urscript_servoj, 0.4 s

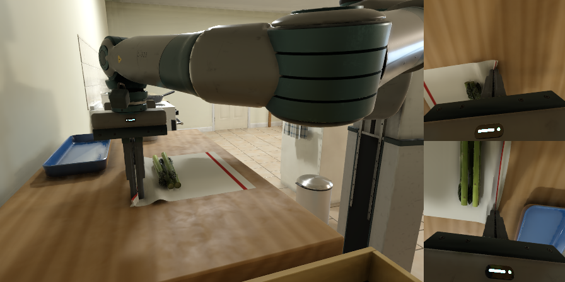R joints 85 6 -87 68 -96 90 -39, 688 37 13, 0 0 -100, 98 20 0, 2. L joints 77 42 -76 95 80 -96 -27, 643 259 13, 0 0 -100, 98 20 0, 2. Torso joints 681. Base. Camera 539 742 235, -10 -96 -24, -99 11 -2
servoj([1.4765, 0.0972, -1.5212, 1.1929, -1.6798, 1.5675, -0.6753]) # right
rq_move(251) # right
servoj([1.3403, 0.7269, -1.3270, 1.6574, 1.3992, -1.6688, -0.4721]) # left
rq_move(251) # left
set_torso([0.681])
set_base([0.000, 0.000, 0.0000])

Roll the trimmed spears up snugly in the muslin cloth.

servoj([1.5014, 0.1186, -1.5126, 1.2619, -1.6787, 1.5822, -0.6292]) # right
rq_move(249) # right
servoj([1.3608, 0.7400, -1.3166, 1.7078, 1.4005, -1.6895, -0.4318]) # left
rq_move(249) # left
